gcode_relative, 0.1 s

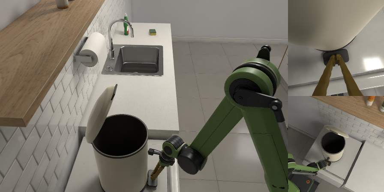R 525 -301 36, 31 0 -95, 0 -100 0, 0. Camera 536 371 1097, 5 -78 -63, -100 -6 0

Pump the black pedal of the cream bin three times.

G4 P0
